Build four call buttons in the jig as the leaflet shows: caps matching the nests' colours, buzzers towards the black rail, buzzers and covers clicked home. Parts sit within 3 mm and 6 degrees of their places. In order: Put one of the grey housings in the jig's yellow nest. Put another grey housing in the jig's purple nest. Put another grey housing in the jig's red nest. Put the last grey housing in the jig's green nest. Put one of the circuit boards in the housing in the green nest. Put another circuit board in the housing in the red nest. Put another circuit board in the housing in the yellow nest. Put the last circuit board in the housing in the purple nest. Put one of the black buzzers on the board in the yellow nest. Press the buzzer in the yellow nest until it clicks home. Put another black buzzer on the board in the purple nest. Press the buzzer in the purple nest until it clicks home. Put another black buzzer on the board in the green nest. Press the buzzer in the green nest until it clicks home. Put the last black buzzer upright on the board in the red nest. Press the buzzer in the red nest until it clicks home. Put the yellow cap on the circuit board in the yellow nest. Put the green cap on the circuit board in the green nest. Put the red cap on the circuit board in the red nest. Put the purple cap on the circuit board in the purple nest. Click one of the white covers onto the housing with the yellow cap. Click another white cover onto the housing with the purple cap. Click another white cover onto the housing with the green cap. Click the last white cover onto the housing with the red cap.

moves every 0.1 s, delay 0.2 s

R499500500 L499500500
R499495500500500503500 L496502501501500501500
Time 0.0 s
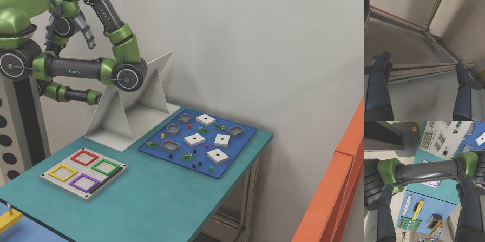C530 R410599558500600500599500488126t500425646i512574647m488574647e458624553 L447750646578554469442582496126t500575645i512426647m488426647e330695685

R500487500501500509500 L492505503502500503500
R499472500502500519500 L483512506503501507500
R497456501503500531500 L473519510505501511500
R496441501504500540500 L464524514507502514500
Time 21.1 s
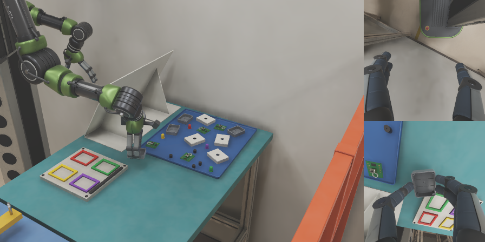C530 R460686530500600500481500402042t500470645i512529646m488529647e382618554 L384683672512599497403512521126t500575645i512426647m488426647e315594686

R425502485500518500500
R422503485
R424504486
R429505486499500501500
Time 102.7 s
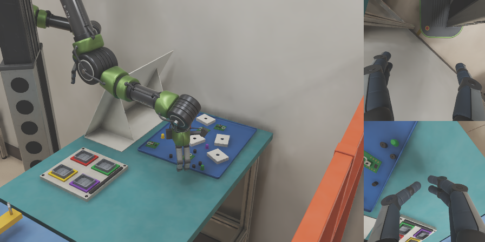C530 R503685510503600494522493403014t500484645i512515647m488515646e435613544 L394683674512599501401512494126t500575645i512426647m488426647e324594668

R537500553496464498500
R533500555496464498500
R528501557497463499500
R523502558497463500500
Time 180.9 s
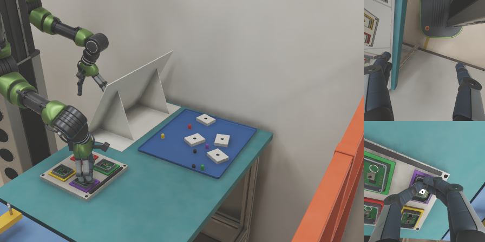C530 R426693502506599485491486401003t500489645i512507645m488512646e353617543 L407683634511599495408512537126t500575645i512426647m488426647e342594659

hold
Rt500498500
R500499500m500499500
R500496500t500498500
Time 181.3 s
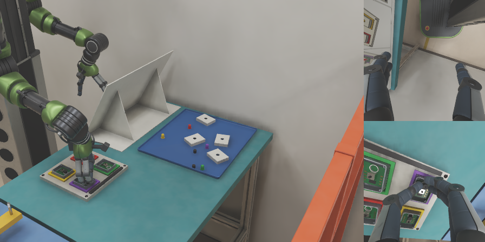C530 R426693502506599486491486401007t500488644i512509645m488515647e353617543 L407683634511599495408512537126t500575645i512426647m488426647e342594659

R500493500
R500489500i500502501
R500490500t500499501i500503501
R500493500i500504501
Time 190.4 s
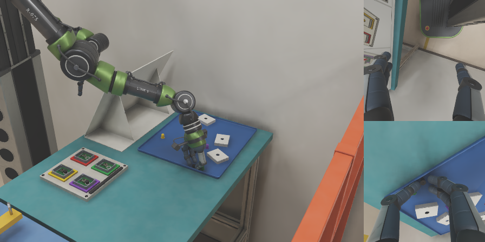C530 R512698528502598517445487582012t500485646i512514647m488514647e423604531 L407683634511599495408512537126t500575645i512426647m488426647e342594659

Rt500504498i500497499m500497499
Rt500505497i500496498m500497498
Rt500506498i500495498m500496498
Rt500504499i500494498
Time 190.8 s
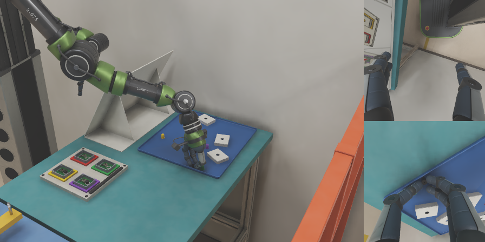C530 R512698528502598517445487582005t500489645i512512647m488510646e423604531 L407683634511599495408512537126t500575645i512426647m488426647e342594659

R499498500
R499496500
R499491500
R498484500
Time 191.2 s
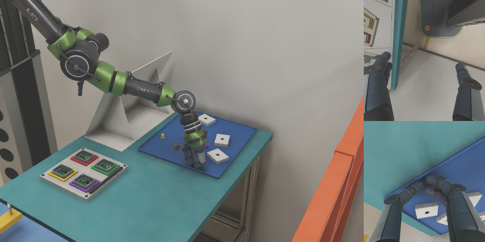C530 R512698528502598517445487582003t500490645i512512647m488507645e423604531 L407683634511599495408512537126t500575645i512426647m488426647e342594659

R492477499500504500500
R481474498500511500500
R468474497500519500500
R456478496500526500500
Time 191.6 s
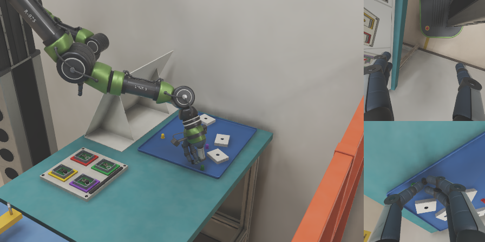C530 R512693528503598517446487583002t500490645i512512647m488507645e420606531 L407683634511599495408512537126t500575645i512426647m488426647e342594659

R449483495500531500500
R445488494500533501500
R445492494500534501500
R445494494500535501500
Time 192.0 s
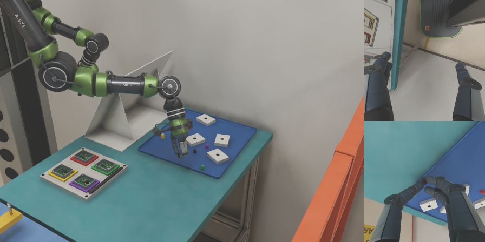C530 R498686527508598516472487595002t500490645i512512647m488507645e406613531 L407683634511599495408512536126t500575645i512426647m488426647e342594659

R445496494500535501500
R444497494500535501500
R444499494500535501500
R444500494500535501500
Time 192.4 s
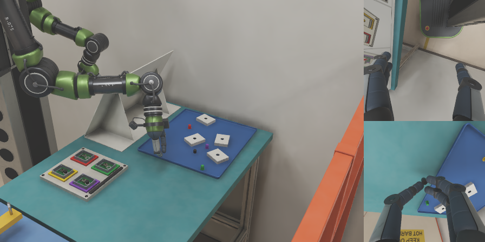C530 R480684526513598512511487599002t500490645i512512647m488507645e391618531 L407683634511599495408512536126t500575645i512426647m488426647e342594659

R445502494500535501500
R446503495500534501500
R450505495500532501500
R454506496500529501500
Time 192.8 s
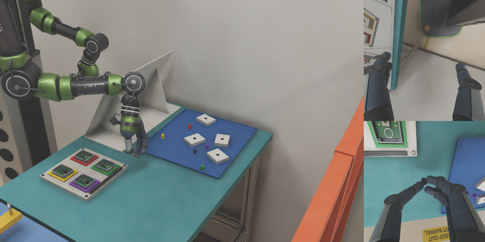C530 R462684524517598506548487586002t500490645i512512647m488507645e377620530 L407683634511599495408512537126t500575645i512426647m488426647e342594659

R459507496500525500500
R464507496500522500500
R471508497500518499500
R477509497500514500500
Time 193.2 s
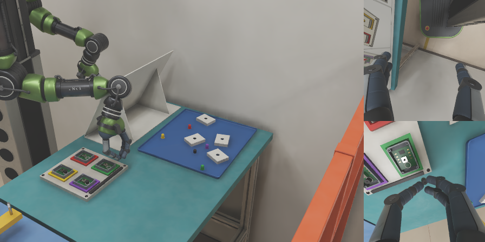C530 R447686523518598500574487566002t500490645i512512647m488507645e366620530 L407683634511599495408512537126t500575645i512426647m488426647e342594659

R483510498500510501500
R490509499500507501500
R494507499500504501500
R498504500
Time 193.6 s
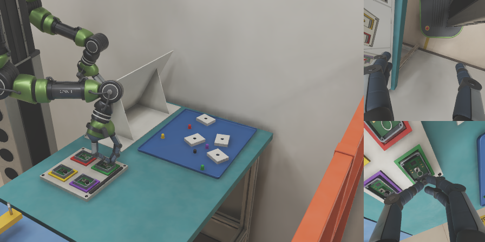C530 R440689522517598497583487554002t500490645i512512647m488507645e360619530 L407683634511599495408512537126t500575645i512426647m488426647e342594659

hold
hold
Rt500502499i500493497
hold
hold
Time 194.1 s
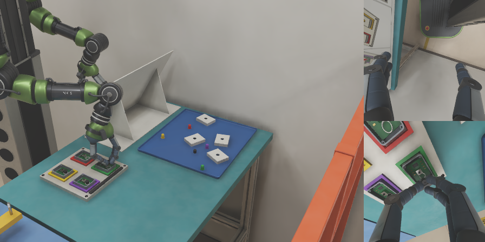C530 R439690522517599497585487551002t500490645i512512647m488507645e359619530 L407683634511599495408512537126t500575645i512426647m488426647e342594659

hold
hold
hold
R500500500
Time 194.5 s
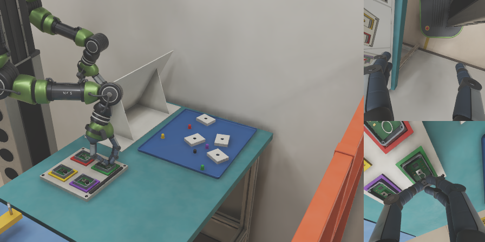C530 R439690522517599497585487552003t500489645i512512646m488507645e359619530 L407683634511599495408512537126t500575645i512426647m488426647e342594659

R501500500
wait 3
R499501500501502500500
R498503500502504499500
R498505500
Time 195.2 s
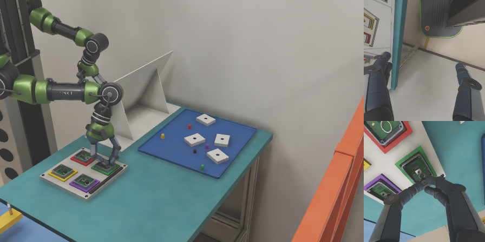C530 R439690522517599497585487552003t500489645i512512646m488507645e360619530 L407683634511599495408512537126t500575645i512426647m488426647e342594659

R499507500
R500508500
R500507500
R500505500
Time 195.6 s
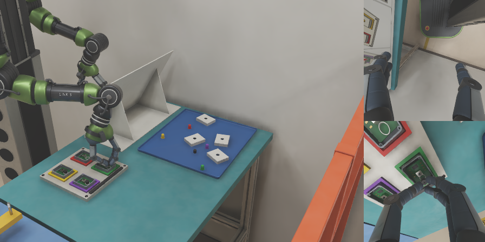C530 R439692522517598498586486548003t500489645i512512646m488507645e359619530 L407683634511599495408512537126t500575645i512426647m488426647e342594659

hold
hold
hold
Ri500496498
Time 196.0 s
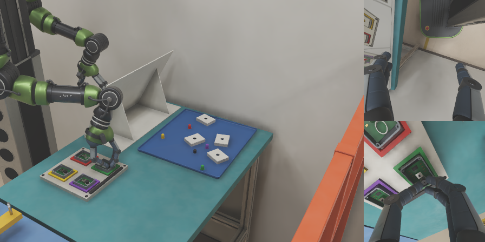C530 R439693522518598498586486548003t500489645i512512646m488507645e360619530 L407683634511599495408512537126t500575645i512426647m488426647e342594659

Rt500501500i500498500
R500499500t500499500i500501500m500501500
Rt500498500i500502500m500503500
Rt500497500
Rt500498500i500501500
Rm500502500
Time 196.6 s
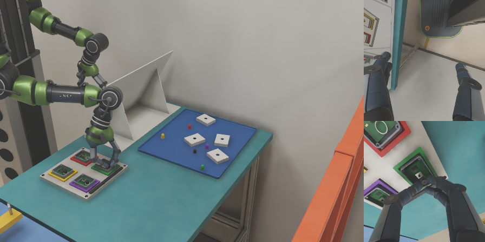C530 R439693522518598498586485548005t500488645i512513646m488507645e360619530 L407683634511599495408512537126t500575645i512426647m488426647e342594659

R500497500t500499500i500499500
R500495500
R499491500i500499500m500502501
R499489500t500499500i500501500m500503501
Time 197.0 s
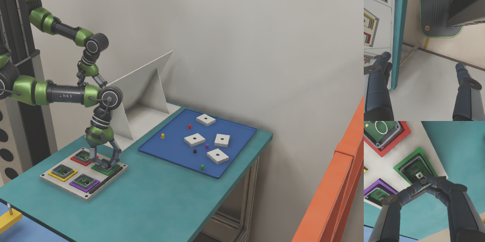C530 R439693522518598498586486548009t500486645i512514646m488510645e360619530 L407683634511599495408512537126t500575645i512426647m488426647e342594659

hold
R500495500m500502501
Rm500502501
hold
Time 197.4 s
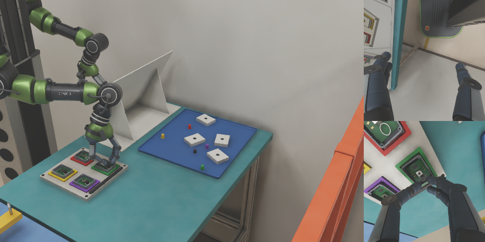C530 R439690522518598498586485548011t500485645i512514646m488512646e359619530 L407683634511599495408512537126t500575645i512426647m488426647e342594659

hold
R504499504501498501500
R507499509502496502500
R508501510502495502500
R506505508502496501500
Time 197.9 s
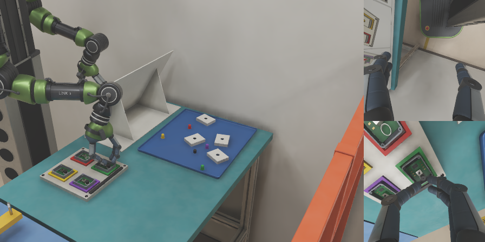C530 R439690522517598498586486549012t500485645i512514646m488514646e359619530 L407683634511599495408512537126t500575645i512426647m488426647e342594659

R503508503
R499510500501499500500
R496511498
R495512498
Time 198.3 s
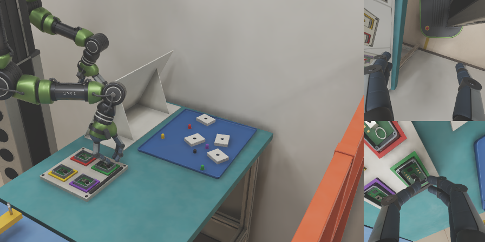C530 R441691525516599501584486552012t500485645i512514646m488514646e362619530 L407683634511599495408512537126t500575645i512426647m488426647e342594659

R496511499t500497502
R498508500t500494503
R502500502t500492504
R506492503t500490505
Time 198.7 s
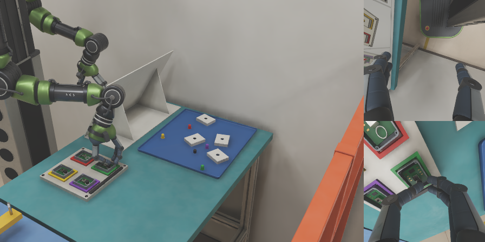C530 R440693524516599501584486553006t500491642i512514646m488514646e362619530 L407683634512599495408512537126t500575645i512426647m488426647e342594659

R506491503t500489505
Rt500491504
Rt500498500
Rt500503498
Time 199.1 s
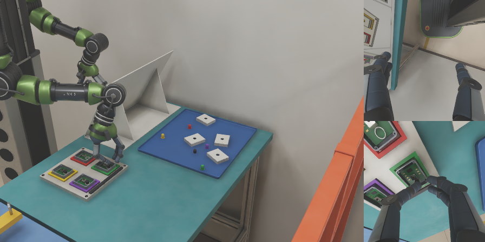C530 R441691525516599502584486553015t500482647i512514646m488514646e363620530 L407683634511599495408512536126t500575645i512426647m488426647e342594659

Rt500504498
Rt500503499
R501497499500501499500t500499500i500503500m500503500
R504493498500503497500t500498500
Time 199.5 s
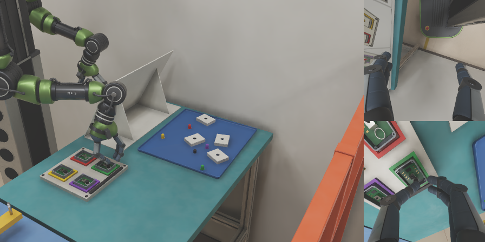C530 R441690525516599502584486553014t500483646i512514646m488514646e363619530 L407683634511599495408512536126t500575645i512426647m488426647e342594659

R511490497501510494500m500503500
R520488496502519491500
R530489496504529490500
R538490498506537489500
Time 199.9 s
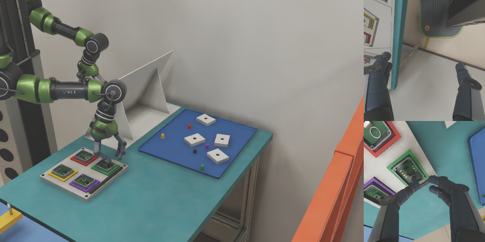C530 R443688525520598501586482547018t500482646i512517646m488517646e362619530 L407683634511599495408512537126t500575645i512426647m488426647e342594659

R543492500508543491500
R545494504509546494500
R546495507510547498500
R546496510510547503500
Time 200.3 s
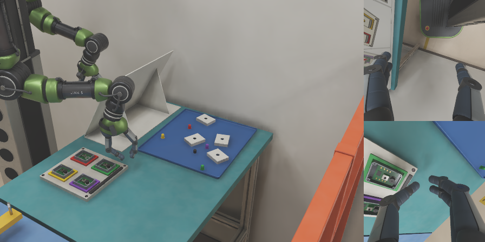C530 R456685524531595497595470507019t500482646i512517646m488517647e368620530 L407683634511599495408512536126t500575645i512426647m488426647e342594659

R547497513510546508500
R548498516509544514500
R548499518508543514500
R547499521507544509500
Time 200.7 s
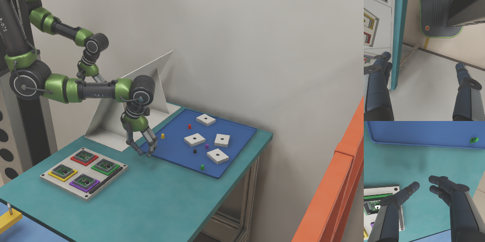C530 R471684527524597492585475454019t500482646i512517646m488517647e385619529 L407683634511599495408512537126t500575645i512426647m488426647e342594659

R545500523505545503500
R544501525503546499500
R543502526502546497500
R543504527502546496500
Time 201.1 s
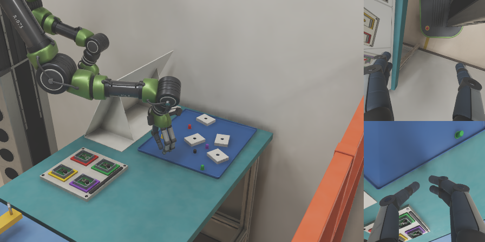C530 R487684534509599491554488417019t500482646i512517646m488517647e405613528 L408683634511599495408512537126t500575645i512426647m488426647e342594659

R541506526502545496500
R539507525501543496500
R535508523500539496500
R530509520500535496500
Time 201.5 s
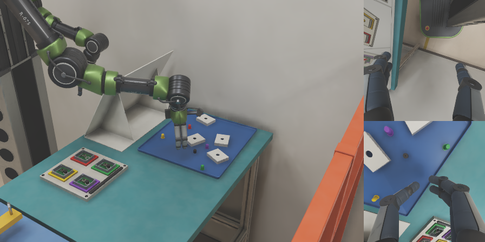C530 R502686542506599489505488401019t500482646i512517646m488517647e414609530 L407683634511599495408512537126t500575645i512426647m488426647e342594659

R524510516500529496500
R518512512500523497500
R513512509499517497500
R507511505499511498500
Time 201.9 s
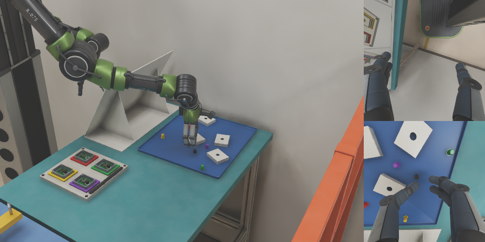C530 R512689549504599487466489407019t500482646i512517646m488517647e421605533 L407683634511599495408512537126t500575645i512426647m488426647e342594659

R504508503
R501505501500502499500
hold
R499500499
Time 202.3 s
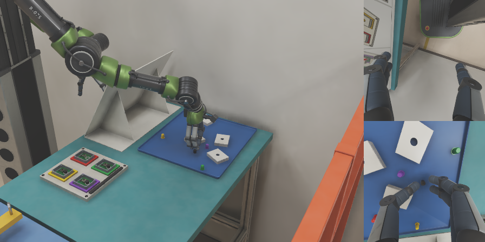C530 R515693550503599486454489412019t500482646i512517646m488517647e425602535 L407683634511599495408512537126t500575645i512426647m488426647e342594659

hold
hold
hold
hold
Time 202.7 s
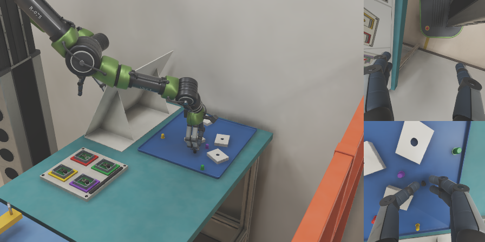C530 R515693550504599486454489412019t500482646i512517646m488517647e426602535 L407683634511599495408512536126t500575645i512426647m488426647e342594659

hold
hold
R498498500
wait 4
R498507500
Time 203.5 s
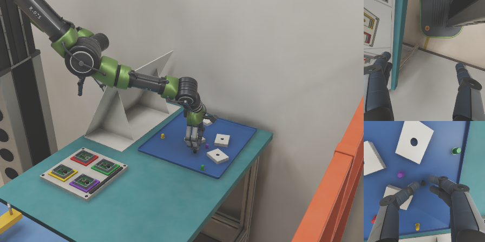C530 R515693550504599486454489412019t500482646i512517646m488517647e425602535 L407683634511599495408512536126t500575645i512426647m488426647e342594659

R497513500
R497515500
R498512500
R499507500
R499503500
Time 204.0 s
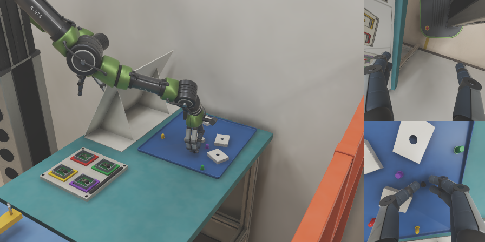C530 R515696550504599486454489412019t500482646i512517646m488517647e427601535 L407683634511599495408512536126t500575645i512426647m488426647e342594659

hold
hold
hold
hold
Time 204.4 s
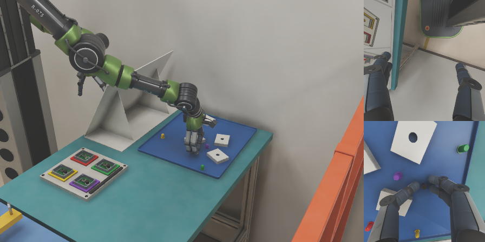C530 R515698550504599486454489412019t500482646i512517646m488517647e428600535 L407683634511599495408512537126t500575645i512426647m488426647e342594659

Rt500505500i500496500m500495500
hold
Rt500505500i500496500m500495500
Rt500504500i500495500m500495500
Rt500502500i500499500m500499500
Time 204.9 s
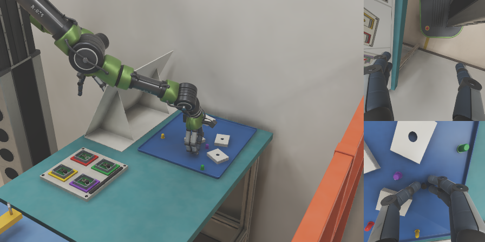C530 R514698551504599486454489412013t500485646i512515646m488515647e428600535 L407683634511599495408512536126t500575645i512426647m488426647e342594659

Rt500505498i500497499m500497499
Rt500506497m500496498
Rt500504498
hold
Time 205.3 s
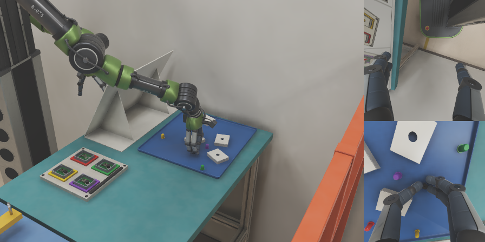C530 R514698550504599486454489412007t500488646i512511646m488512647e428600535 L407683634511599495408512536126t500575645i512426647m488426647e342594659

Rt500502500i500499500
R499498500
R499496500m500495499
R498492499
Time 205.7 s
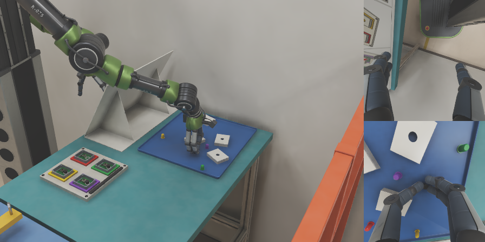C530 R514698550504599486454489412004t500489645i512510646m488512646e428600535 L407683634511599495408512536126t500575645i512426647m488426647e342594659

R495485499t500503499i500499500
R486480495500499500500m500495498
R471477491500498500500t500504499
R455477485500496500500i500499500m500494498
